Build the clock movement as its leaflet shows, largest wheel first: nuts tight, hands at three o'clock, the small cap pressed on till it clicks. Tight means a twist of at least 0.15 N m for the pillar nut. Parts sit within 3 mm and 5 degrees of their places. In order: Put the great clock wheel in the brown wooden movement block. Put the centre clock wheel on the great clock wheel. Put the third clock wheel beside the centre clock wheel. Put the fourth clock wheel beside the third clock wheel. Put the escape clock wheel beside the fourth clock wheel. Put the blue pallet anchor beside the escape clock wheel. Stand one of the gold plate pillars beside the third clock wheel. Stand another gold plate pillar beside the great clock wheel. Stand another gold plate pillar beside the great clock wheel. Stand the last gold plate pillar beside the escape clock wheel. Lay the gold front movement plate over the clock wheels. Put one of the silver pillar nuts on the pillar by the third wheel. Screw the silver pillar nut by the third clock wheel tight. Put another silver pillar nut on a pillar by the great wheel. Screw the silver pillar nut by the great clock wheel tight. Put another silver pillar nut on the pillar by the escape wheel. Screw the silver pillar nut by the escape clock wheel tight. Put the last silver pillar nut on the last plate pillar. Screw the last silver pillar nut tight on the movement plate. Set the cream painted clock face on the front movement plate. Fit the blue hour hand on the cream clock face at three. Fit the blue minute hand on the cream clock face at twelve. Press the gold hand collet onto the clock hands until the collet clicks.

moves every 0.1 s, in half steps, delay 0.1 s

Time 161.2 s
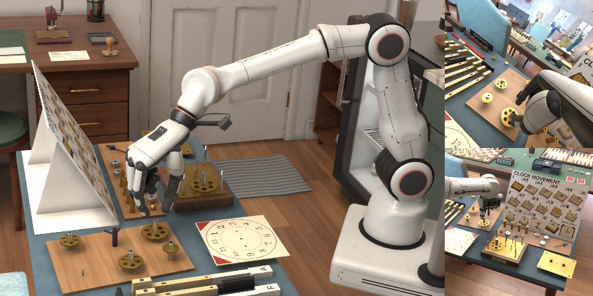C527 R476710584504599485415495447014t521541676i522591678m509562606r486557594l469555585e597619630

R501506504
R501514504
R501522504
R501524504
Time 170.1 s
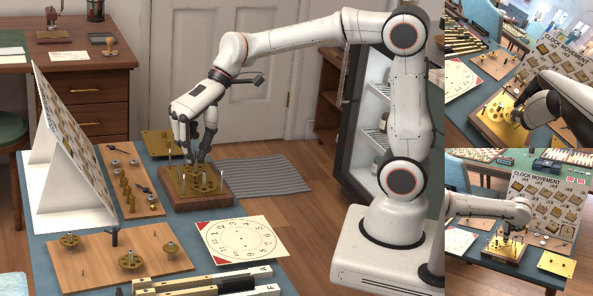C527 R495707640504599486416495446000t522551677i523578679m509565589r486561580l469559573e611616639

R502510501
hold
hold
hold
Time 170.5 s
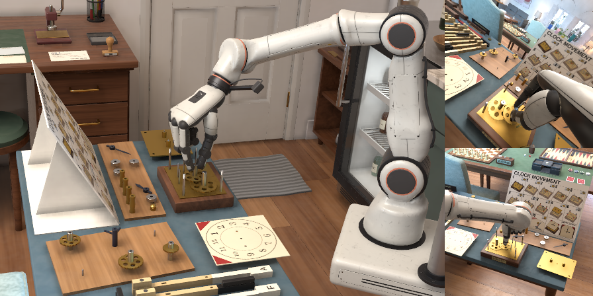C527 R495710640503599486416495446000t522551677i523578679m509565589r486561580l469559573e611616639

Rt501504499i501496499
Rt501500500i500499500
Rt500499500i500501500
Rt500498500i500501500
Rt500498500i500502500
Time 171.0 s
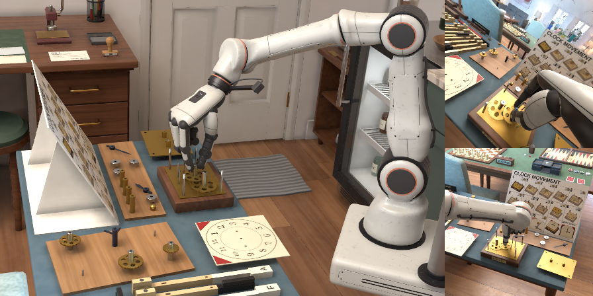C527 R495710640503599486416495447001t522549677i523579679m509565589r486561580l469559573e611616639

Rt500497500i500503500
Rt500494500i499509499m500497504r500499502l501498503
Rt500496500m500499505r500497509l501496505
Rt500499500i499506500m500498511l501497508
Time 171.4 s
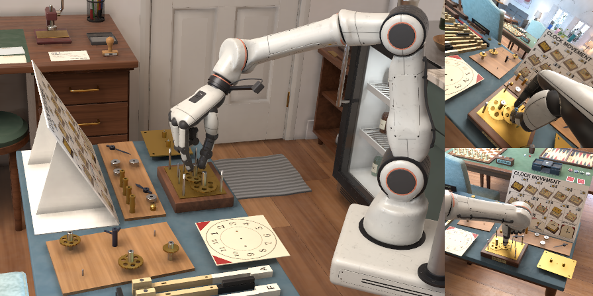C527 R495710640503599486416495447006t522546677i523582678m509564590r486560580l469559573e611616639

Rm500499507r500499505l500500505
Rm500500504r500500503l500500503
Rt499500500m500500503r500500503l500500502
Rr500499504l501499504
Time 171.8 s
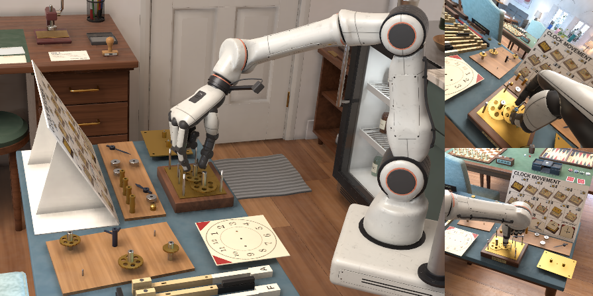C527 R495710640503599486416495447009t522545677i522589679m509562599r486558589l469556580e611616639

Rm500500503r500500503l501500502
Rm499500503r500500503l501500502
Rt500497500i499502500m499500503
R502492500m500500503l500500501
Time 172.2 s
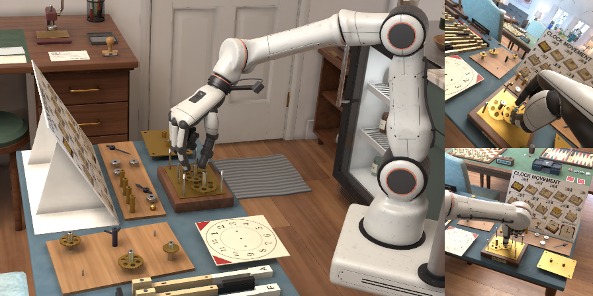C527 R495710640503599486416495447009t521544677i522589679m509561603r486557593l470556584e611616639

R502486500
R500478500
R506468490
R517454471502502500500
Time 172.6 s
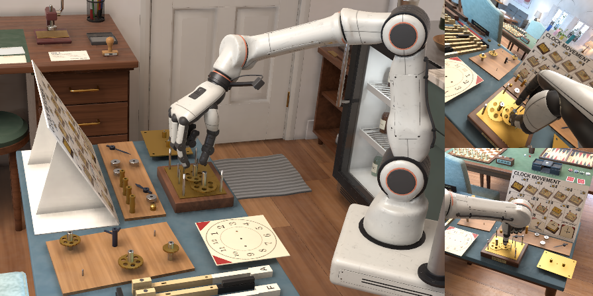C527 R495707640503599486416495447013t521542677i521591679m509562605r486557594l470556584e611616639

R519448444502504501500
R508452418502504501500
R496464402502504501500
R488472396503504503500
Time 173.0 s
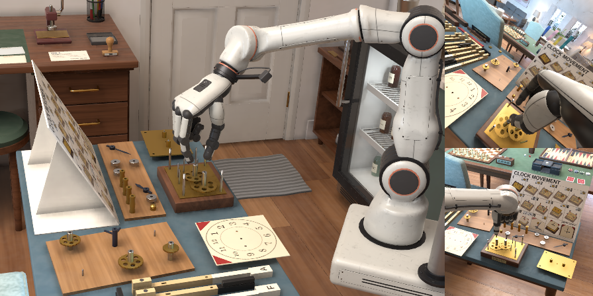C527 R497697625502599487414495449013t521541677i521591679m509562605r486557594l470556584e620615635

R482480395503506503500
R476486395503506503500
R473492391503506503500
R469496394503506503500
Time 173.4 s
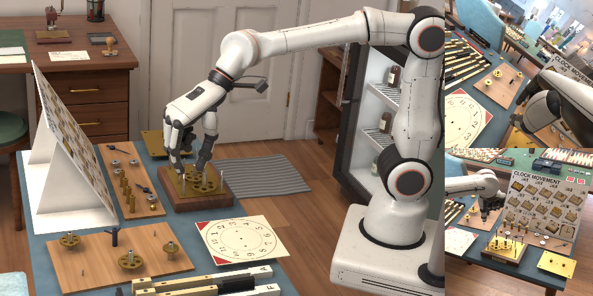C527 R492693602501600491412496452013t521541677i521591679m509562605r486557594l470556584e621614634

R468502395503506503500
R464506396501506506500
R463510400501506506500
R459516401501506506500
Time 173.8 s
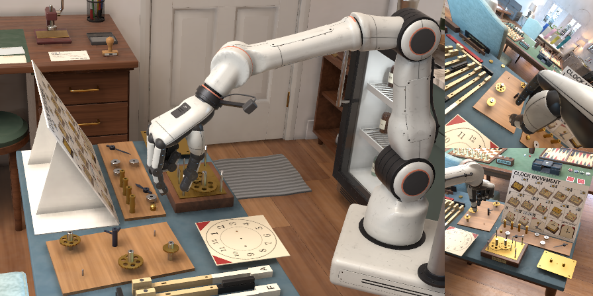C527 R485694579499600494410496456013t521541677i521591679m509562605r486557594l470556584e613615631

R455526402503506503500
R452534409503506503500
R450542422501504504500
R451550444501504504500
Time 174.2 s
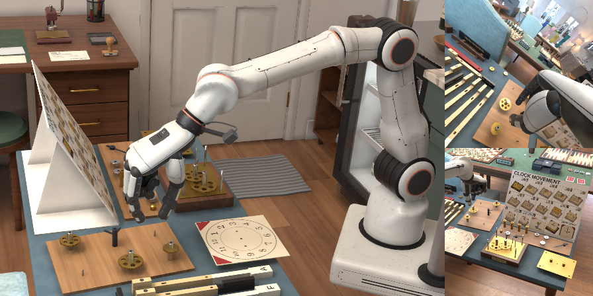C527 R475700558498600497408497460013t521541677i521591679m509562605r486557594l470556584e599619622

R458550465
R474538488499502504500
R486522501
hold
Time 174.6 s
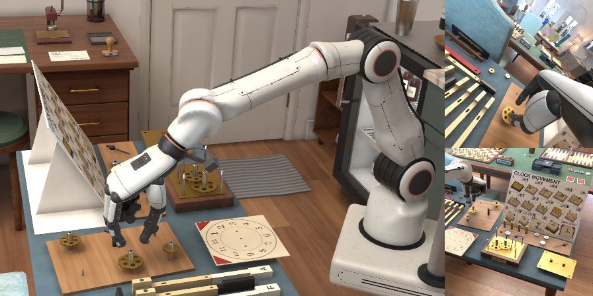C527 R467709551496600498408496462013t521541677i521591679m509562605r486557594l470556584e589624616

R499502504
hold
hold
hold
hold
